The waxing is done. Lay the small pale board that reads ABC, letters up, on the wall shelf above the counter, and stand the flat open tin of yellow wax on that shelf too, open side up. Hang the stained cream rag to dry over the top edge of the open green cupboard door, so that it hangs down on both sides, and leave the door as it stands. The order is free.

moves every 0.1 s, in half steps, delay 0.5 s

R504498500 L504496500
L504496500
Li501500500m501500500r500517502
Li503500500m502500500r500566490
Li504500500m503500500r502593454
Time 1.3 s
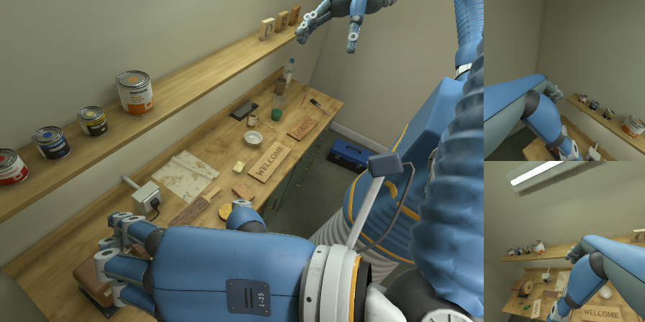C548 R581589475459568439423510563154t526483696i537667699m507668700r478668694e731550551 L489591304470567568594511532154t526517696i537333699m507332700r478331694e585496340

Lm503500500r504579417
Lr504536427
hold
Lr500500489
Lt500499500i501502501m500501500r500500497
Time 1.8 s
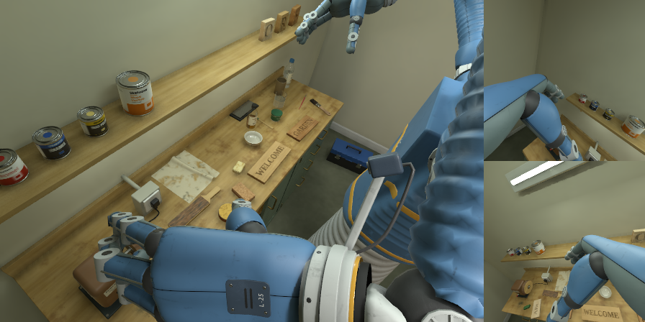C548 R581589475459568439423510563154t526483696i537667699m507668700r478668694e730550551 L489591304470567568594510532154t526517696i539333699m508332700r478379691e585496340

L504508505t500491502i501513501m500509500e480510515
L505526511500498500500t500486502i500515501m500512500e457522532
L504558520500494500500t500486502i500511500m500512500e439534541
L501592532500490500500i500510499m500512500e433538536
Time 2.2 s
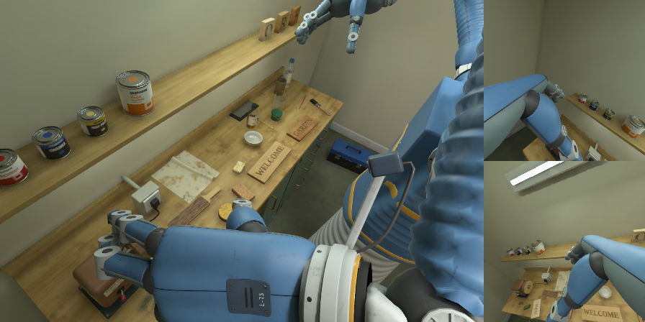C548 R581589475459568439423510563154t526483696i537667699m507668700r478668694e730550551 L489591304470567568594510532154t526518696i541333699m511332700r482436608e585496340

L497618538500488500500t500496500i500504500m500512500e432540525
L494636542499486498500i500504500m500505500e428544516
L492640538499484498500t500498498i500503500m500504500e423550514
L491644539498484496500t500503499i500501500m500501500e418558516
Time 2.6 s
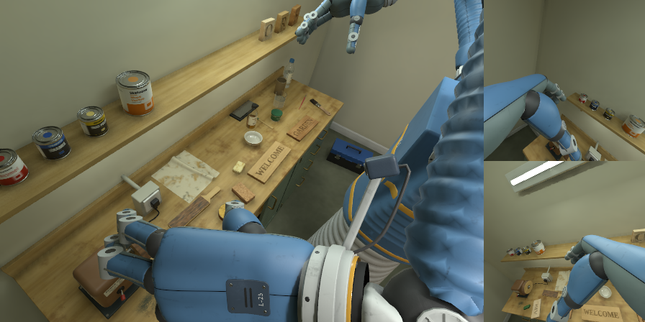C548 R581589475459568439423510563154t526483696i537667699m507668700r478668694e730550551 L489593304469567568594510532137t526508698i542347700m511342700r482436607e583496341

R506496499 L491644539498482496500t500493501i500505500m500507500r500500498e413566520
L489644540498480496500t500497500i500501500m500501500r500499500e411574525
L490642542497480497500r500500501e411582530
L490642543497480497500t500499499r500500501e412590534
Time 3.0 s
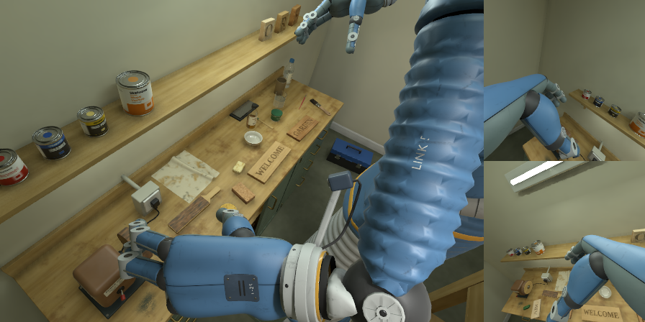C548 R581589475459568439423510563154t526483696i537667699m507668700r478668694e730550551 L487611310465567566592511538122t527501698i542353700m511354700r482436607e573502345

L493642544497480497500t500499500i500501500m500501500e415596539
L496644545498478496500t500487501i500507501m500507500r500500496e418602542
L501644548498478496500t500498500i500499500m501500500r499500500e422608547
L504642549498476496500m500498500r500500501e428612551
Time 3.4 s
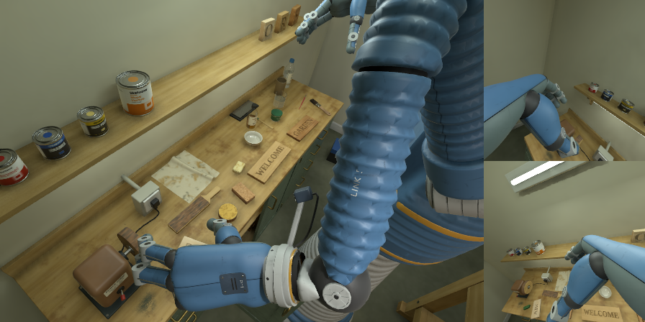C548 R581589475459568439423510563154t526483696i537667699m507668700r478668694e730550551 L484634316459567562588510547113t527496699i542357700m511358700r482435606e560511346

L510642552497478497500m500496500e435616556
L515642555497478497500i500499500e442618562
L520640557498478496500t500501500e452622564
L525640559498476496500
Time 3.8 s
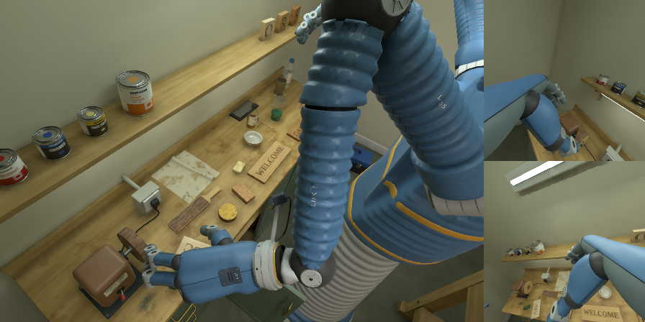C548 R581589475459568439423510563154t526483696i537667699m507668700r478668694e731550551 L482657322453569556582510556104t527490699i542361700m511360700r482435605e547526350

L528638560498478494500
L532636560498478494500
L535634561498478494500e487618566
L540634561498478494500e494618568
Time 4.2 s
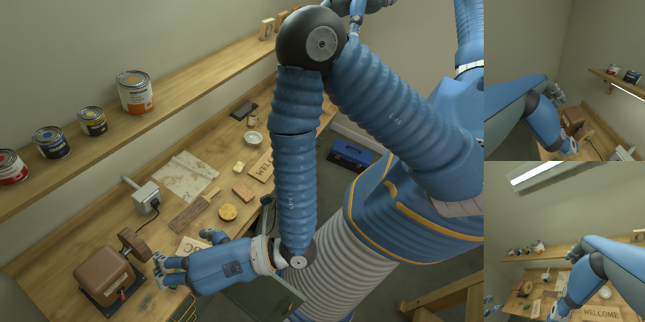C548 R581589475459568439423510563154t526483696i537667699m507668700r478668694e731550551 L482680330447570548574510566112t527494698i542356700m511356700r482435607e535544357

L540634563498478494500e502616569
L540634563499480494500e506616560
L540634561500480496500
L540634561500482496500
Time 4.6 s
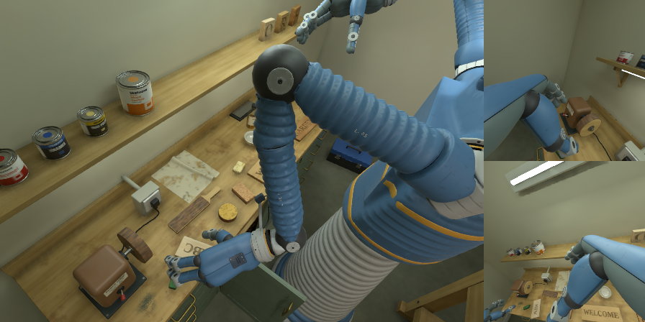C548 R581589475459568439423510563154t526483696i537667699m507668700r478668694e731550551 L485702338442571540565511575112t527494698i542356700m511356700r482435607e529564367

L534634559500482496500
L527636558499482494500
L516628552499484494500
L506618543499486494500
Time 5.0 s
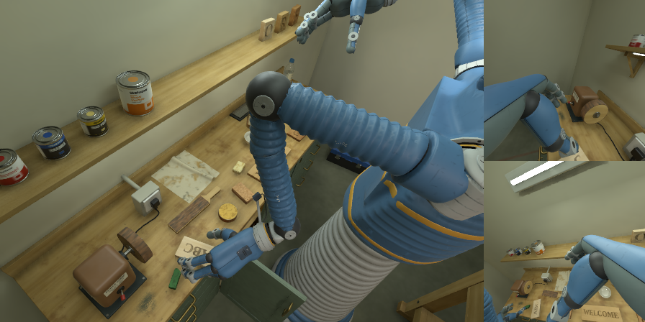C548 R581589475459568439423510563154t526483696i537667699m507668700r478668694e731549551 L491724348438572532555511583112t527494698i542356700m511356700r482435607e528584377

L496592532500490496500
L493566520500494496500
L493536509
L496516502
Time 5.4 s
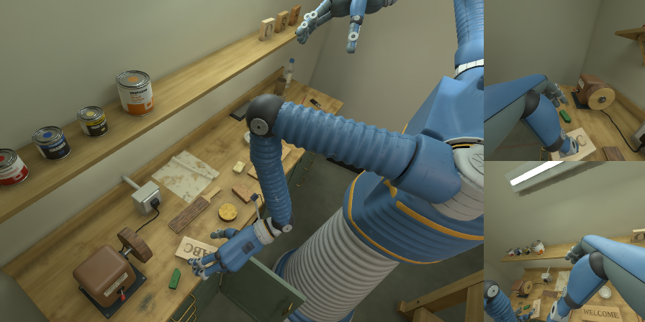C548 R582589475459568439423510563154t526483696i537667699m507668700r478668694e731549551 L495746357435573524545511588112t527494698i542356700m511356700r482435607e531603384

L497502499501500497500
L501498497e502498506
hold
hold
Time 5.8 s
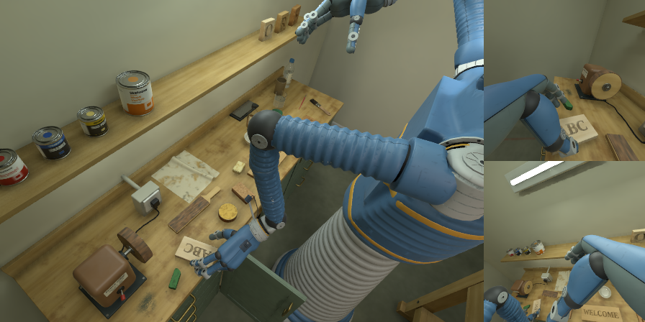C548 R582589475459568439423510563154t526483696i537667699m507668700r478668694e731549551 L494761362435573519540511591112t527494698i542356700m511356700r482435607e534617387

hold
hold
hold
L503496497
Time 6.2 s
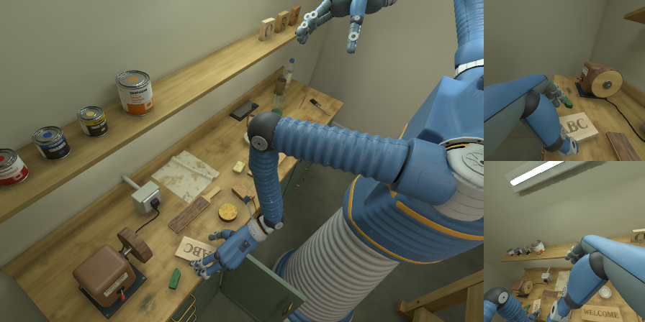C548 R582589475459568439423510563154t526483696i537667699m507668700r478668694e731549551 L494762362436574520540510591112t527494698i542356700m511356700r482435607e534618386

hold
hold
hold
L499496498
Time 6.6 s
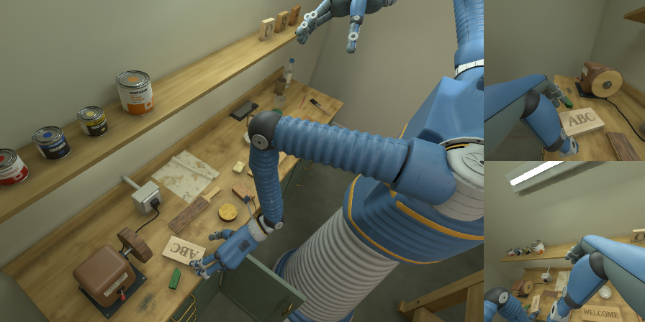C548 R582589475459568439423510563154t526483696i537667699m507668700r478668694e731550551 L494762362436574520540510591112t527494698i542356700m511356700r482435607e534618387

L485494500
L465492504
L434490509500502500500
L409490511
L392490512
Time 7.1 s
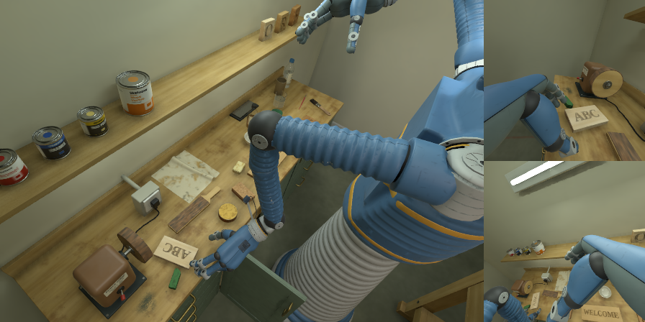C548 R582589475459568439423510563154t526483696i537667699m507668700r478668694e731550551 L494762362436574520540510591112t527494698i542356700m511356700r482435607e534618387

L387494512499502498500
L392508512499504498500
L404522511
L433538507500504500500
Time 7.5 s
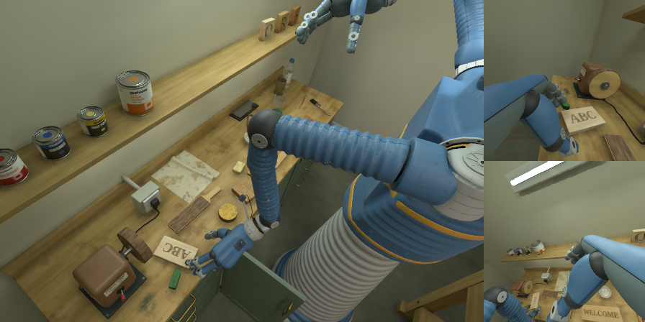C548 R582589475459568439423510563154t526483696i537667699m507668700r478668694e731550551 L488761363436574520540510591112t527494698i542356700m511356700r482435607e533616386

L463544505
L487542501
L500536500
L504522498
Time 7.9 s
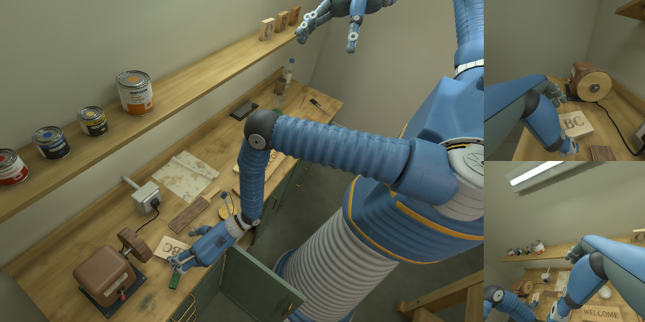C548 R581589475459568439423510563154t526483696i537667699m507668700r478668694e731550551 L470762365437575521541510591112t527494698i542356700m511356700r482435607e531614382

hold
hold
L504500498t499500500
hold
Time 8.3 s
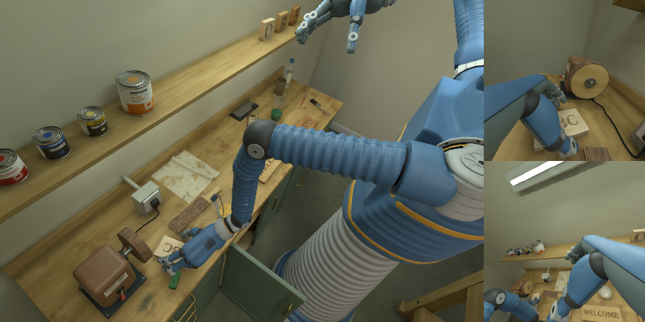C548 R581589475459568439423510563154t526483696i537667699m507668700r478668694e731550551 L463769366437575521542510590112t527494698i542356700m511356700r482435607e531620380

L504500498498500501500t498500500
hold
Lt497500499
Lt498493500i500508500m500508500
Lt498489500i500511500m500512500
Lt498487500i500511500m500512500
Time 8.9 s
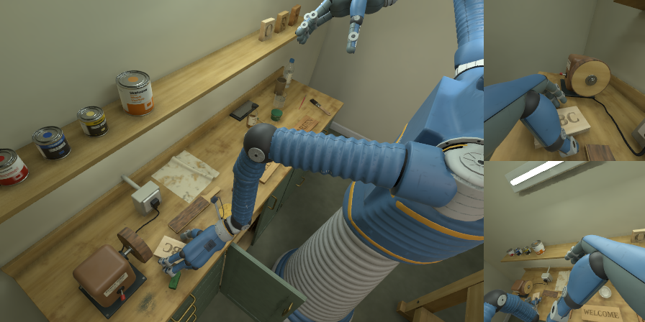C548 R582589475459568439423510563154t526483696i537667699m507668700r478668694e731550551 L463771366437574522543510590112t528494698i542356700m511356700r482435607e532623380

L501498497t498489500i500511500m500512500
Lt498490500i500511500m500499500
Lt499499500i500505500m500497500
Lt499501500i500499500m500502500
Lt499499499i500500499m500508499r500500498
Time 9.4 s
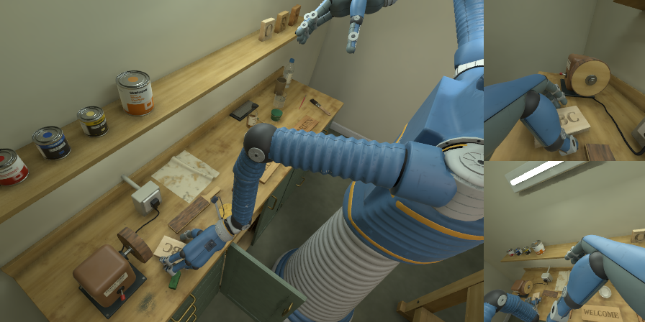C548 R582589475459568439423510563154t526483696i537667699m507668700r478668694e731550551 L463771367437574522543510590096t528487698i542365700m511366700r482435607e532623380

Lt499492499i500504499m500509499r500500495
Lt500487499i499506499m500508498
L504492498m500507499r500500495
L504484498t499485499i500505500m500510499r500500495
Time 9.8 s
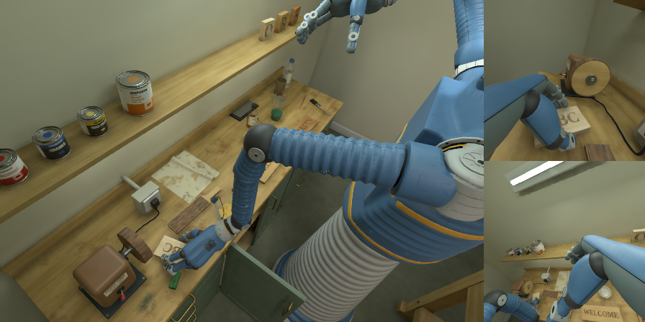C548 R582589475459568439423510563154t526483696i537667699m507668700r478668694e731550551 L463771366437574522543510590084t528480698i542376700m511367700r482435607e532623380

L501466497m500511499
L500442500i500503500m500513498r500499496
L502424499r500499496e491434508
L502416499e491426508
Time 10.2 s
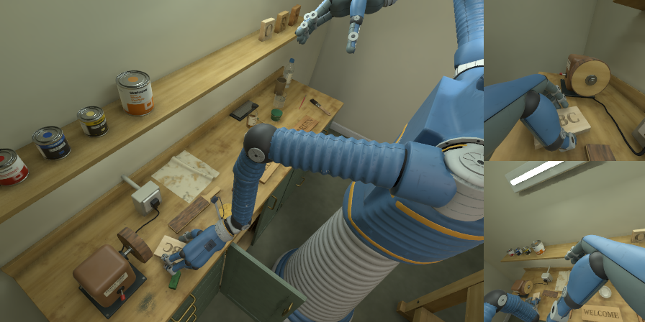C548 R581589475459568439423510563154t526483696i537667699m507668700r478668694e731550551 L463771366437574521543510590080t528480698i541379699m511370699r482435602e532623380

L502426499r500499496
L501440497
L501460497t500486499r500498497
L501476497
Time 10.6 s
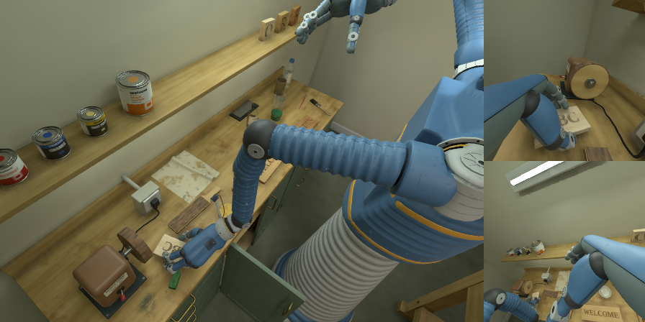C548 R581589475459568439423510563154t526483696i537667699m507668700r478668694e731550551 L463766366436574521543511590077t527479698i541383699m511369700r482435596e531620380

Lr500498498
L502494499
hold
hold
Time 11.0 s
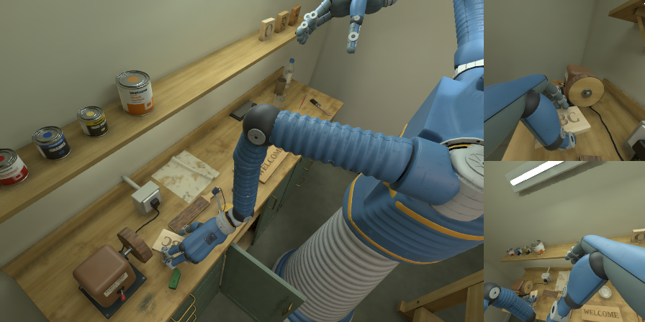C548 R582589475459568439423510563154t526483696i537667699m507668700r478668694e731550551 L463756366437575521543511590077t527479698i541383699m511369700r482433592e529608381

hold
hold
hold
hold
L505476507500504500500
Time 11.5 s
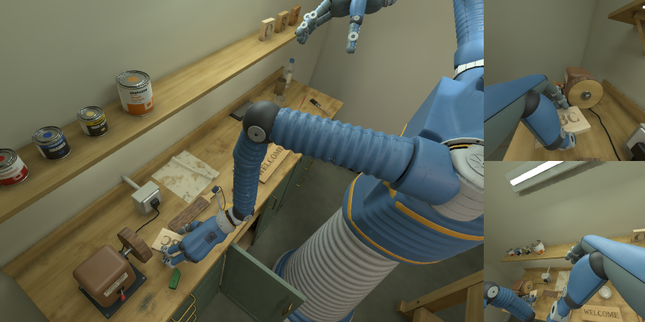C548 R581589475459568439423510563154t526483696i537667699m507668700r478668694e731550551 L463754366437574521542511590077t527479698i541383699m511369700r482431590e529606381

L507454517500510500500
L514422538500518500500
L521402558500524500500
L530390579500530500500
L533388591500534500500
L535388596500536500500
L536390598501538502500e534402533
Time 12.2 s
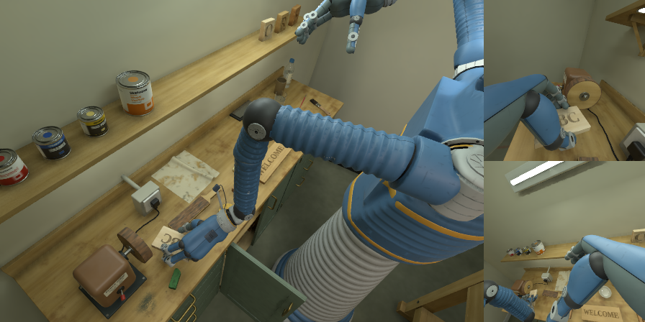C548 R581589475459568439423510563154t526483696i537667699m507668700r478668694e731550551 L464751368437574523545511589077t527479698i541383699m511369700r482431590e529604381

L537392600501540502500e533402527
L538392599501542502500e536404522
L540392598500542500500e536402513
L540392598502542499500e541400509
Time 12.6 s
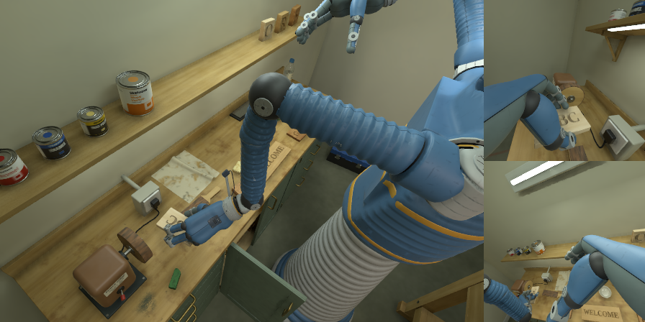C548 R582589475459568439423510563154t526483696i537667699m507668700r478668694e731550551 L468734380442575533559511580076t527479698i541383699m511369700r482431590e531589384

L542392597502544499500
L542390597503544501500
L541390595503546501500
L541388595503546501500
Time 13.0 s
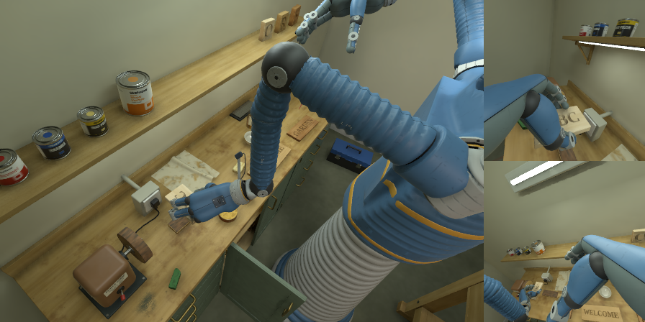C548 R582589475459568439423510563154t526483696i537667699m507668700r478668694e731550551 L474718397450575544574511566076t527479698i541383699m511369700r482431590e536572388

L540388594502546499500
L542386593502546499500
L542386591502546499500e548402460
L542384591502546499500e546410454
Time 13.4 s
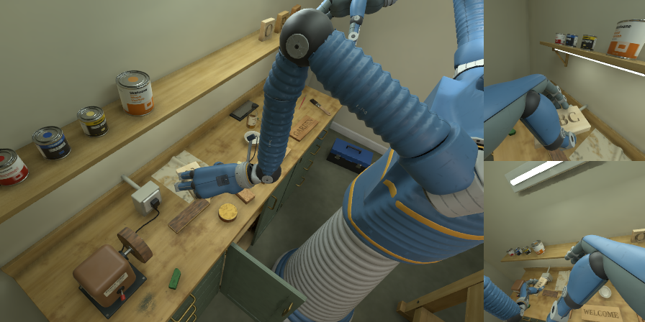C548 R582589475459568439423510563154t526483696i537667699m507668700r478668694e731550551 L481701413462575554587511547076t527479698i541383699m511369700r482431590e543555389

L540384592503544501500e543416449
L539382594503544501500e539422439
L535384596503544501500
L530384600502544499500
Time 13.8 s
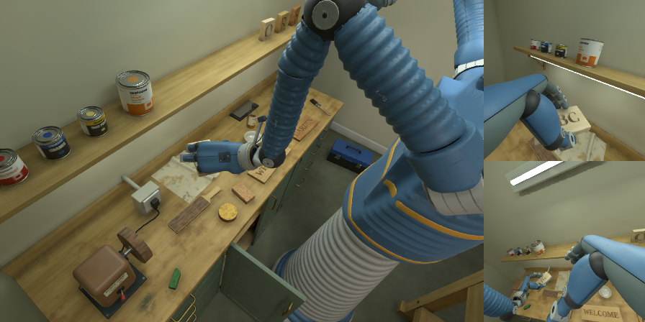C548 R582589475459568439423510563154t526483696i537667699m507668700r478668694e731550551 L488685428476575562596510525076t527479698i541383699m511369700r482431590e550539385

L526390604500542500500
L517394610501540502500
L510404620503540501500
L502414630503538501500
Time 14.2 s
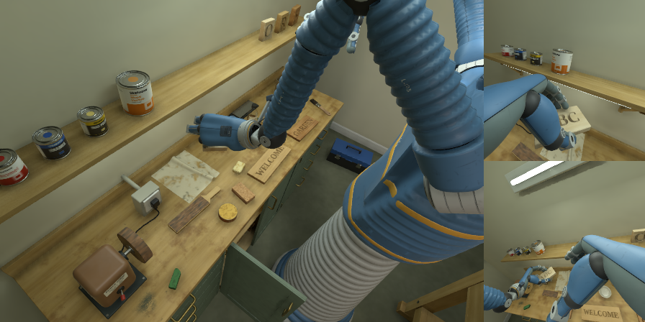C548 R582589475459568439423510563154t526483696i537667699m507668700r478668694e731550551 L495667444491575566599510502076t527479698i541383699m511369700r482431590e559524378

L490430637503536501500
L480444641503534501500
L473458645505532502500
L469470644505530502500
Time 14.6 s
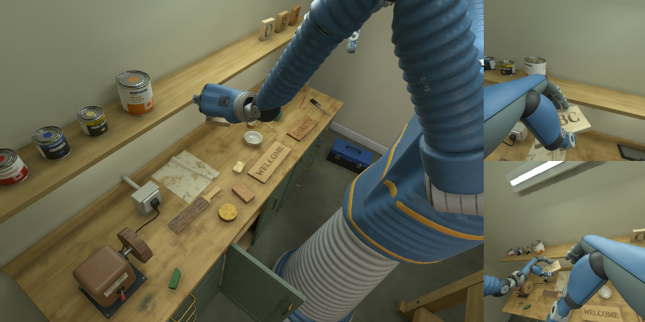C548 R582589475459568439423510563154t526483696i537667699m507668700r478668694e731550551 L500651461507575566597510479076t527479698i541383699m511369700r482431590e563515367

L467482634507526501500
L464492624507522501500
L462500614508518503500
L459510611508516503500e420680541
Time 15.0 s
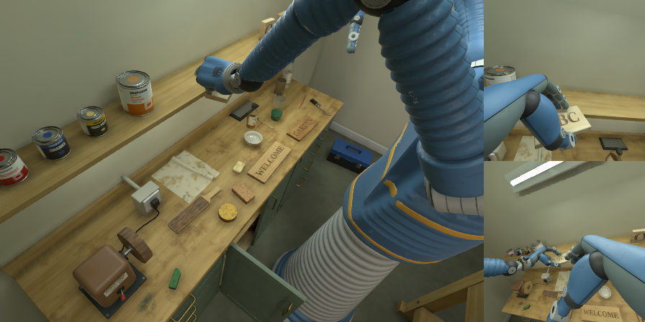C548 R582589476459568439423510563154t526483696i537667699m507668700r478668694e731550551 L500642483521576562591508459076t527479698i541383699m511369700r482431590e556518360

L461518602510510502500
L467528584
L475532563509500500500
L483532540
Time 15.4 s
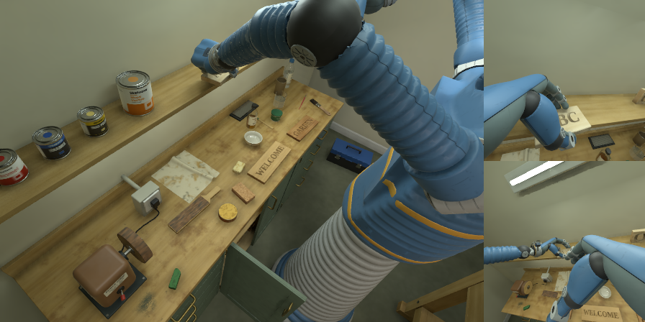C548 R582589476459568439423510563154t526483696i537667699m507668700r478668694e731550551 L497640505532576557583507444076t527479698i541383699m511369700r482431590e539538356

L487524521
hold
R501496493
hold
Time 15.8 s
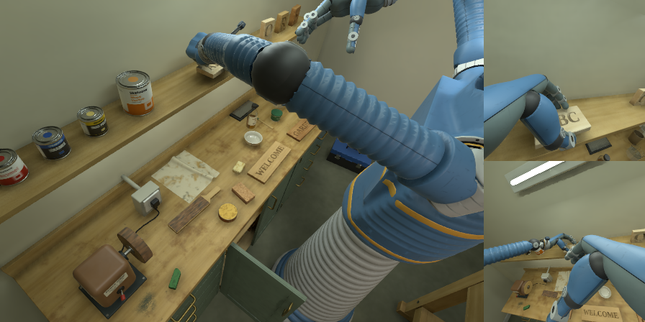C548 R581589475459568439423510563154t526483696i537667699m507668700r478668694e731549551 L491643521536576554578508438076t527479698i541383699m511369700r482431590e529562362

hold
L501498497501498502500
hold
hold
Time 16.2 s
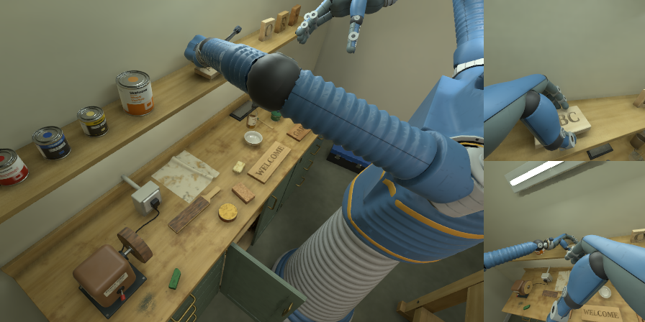C548 R582589476459568439423510563154t526483696i537667699m507668700r478668694e731549551 L489647526536575556578509438076t527479698i541383699m511369700r482431590e527569367

hold
hold
L504498494
L505502496
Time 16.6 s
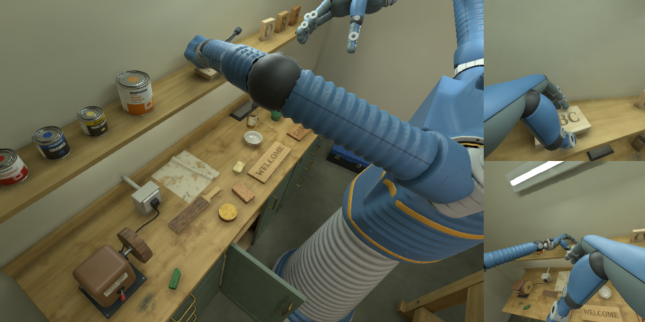C548 R582589475459568439423510563154t526483696i537667699m507668700r478668694e731549551 L489648526535574557579510439076t527479698i541383699m511369700r482431590e528569367

L505508496
L505510496
L504512494
L504510494
L504510494t501487499
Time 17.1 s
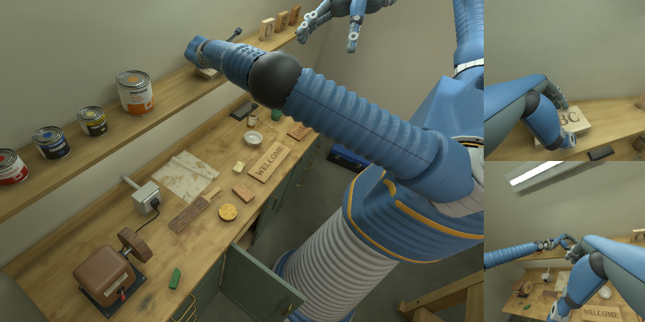C548 R582589475459568439423510563154t526483696i537667699m507668700r478668694e731549551 L489648526534574557579511439076t527479698i541383699m511369700r482431590e528569368

L502510495
L502496495
hold
hold
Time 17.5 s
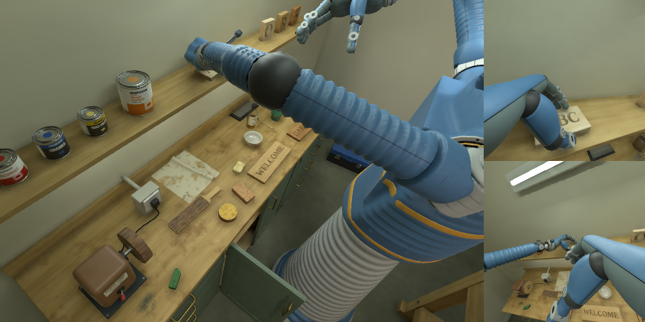C548 R582589475459568439423510563154t526483696i537667699m507668700r478668694e731549551 L489650526534574557579511439076t527479698i541383699m511369700r482431590e528569368

hold
hold
hold
Lt500492500m499508499
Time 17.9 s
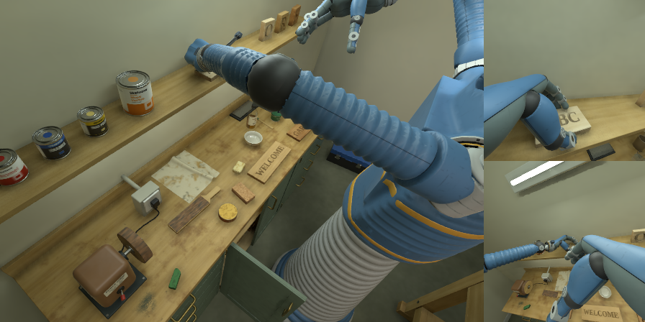C548 R582589475459568439423510563154t526483696i537667699m507668700r478668694e731549551 L489651526534574558579511439076t529479698i541383699m512369700r482431590e527570368

Lt500499500m500502500
Lt500501500i500499500m500499500
Lt500502500i500497500m500497500
Lt500503500i500495500m500496500
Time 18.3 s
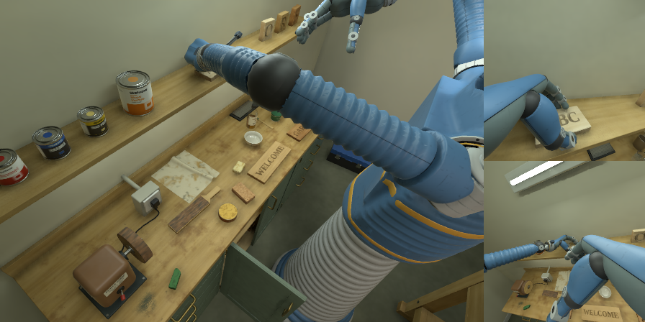C548 R582589475459568439423510563154t526483696i537667699m507668700r478668694e731549551 L489651526534574557579511439076t529479698i541383699m511369700r482431590e528570368

Lt500506500i500490501m500494500r500501503
Lt499515500i500479501m500487500r500502508
Lt498515499m500492499r500502508
Lt497513499i501488500m500497499r500501509
Lt497508499r500501508
L502488495t499498500r500502507
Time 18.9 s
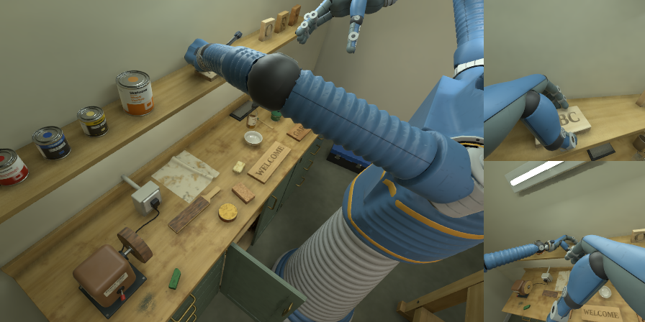C548 R582589475459568439423510563154t526483696i537667699m507668700r478668694e731549551 L489651526534574557579511439082t529481698i541380699m511366700r482431590e528570368

L500468489t500494501i500499500m500501500r500502505
L502444475
L513426444t500496500r500500501
L529426416500498500500
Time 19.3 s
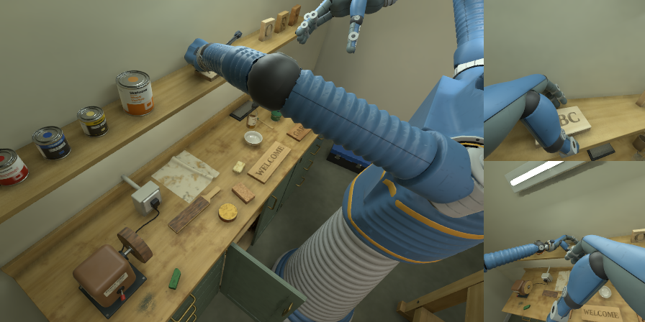C548 R582589475459568439423510563154t526483696i537667699m507668700r478668694e731549551 L489651526534574557579510439113t527497698i541360700m511357700r482433599e528570368

L545440398500494500500
L553460390502490499500
L561480389500486500500e563372479
L563498388499484498500e576374500
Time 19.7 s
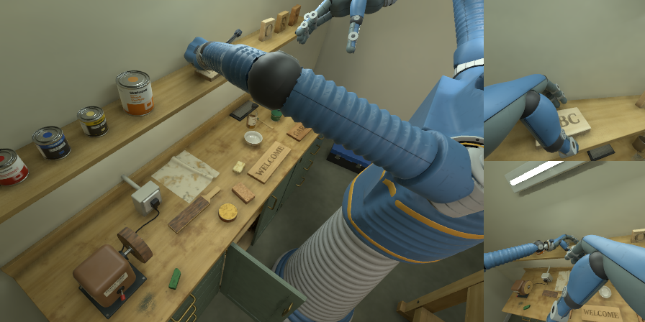C548 R582589476459568439423510563154t526483696i537667699m507668700r478668694e731549551 L489648525534574558579511440110t527494698i542359700m511358699r482436606e528568367

L564512385498482496500e585384515
L562530377498480496500
L562548371498478496500
L557568369498476496500
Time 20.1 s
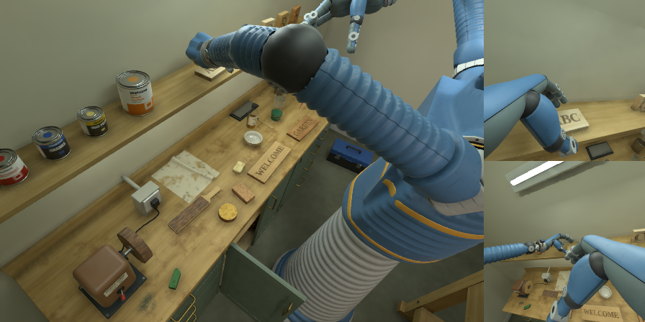C548 R582589475459568439423510563154t526483696i537667699m507668700r478668694e731549551 L493638511531573561581513443108t526492698i542358700m511358699r482435606e532549356

L550586374500474496500
L543604383500472496500
L537616395502472495500
L530626404501472497500
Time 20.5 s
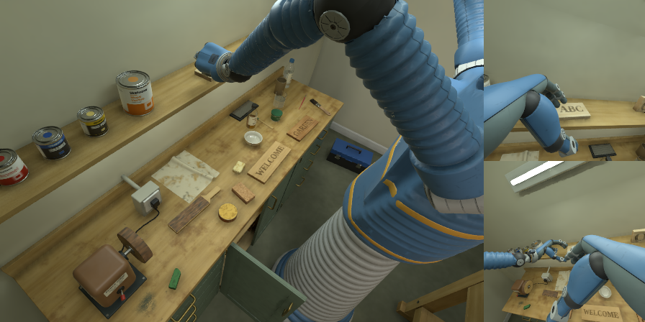C548 R582589475459568439423510563154t526483696i537667699m507668700r478668694e731549551 L501638493523571566587514454108t526492698i542358700m511358699r482435606e548526358

L527632410503470497500e452586571
R501498497 L526636415503470497500e444606572
L525638417503468497500e439622570
L525638417503468497500e437636562
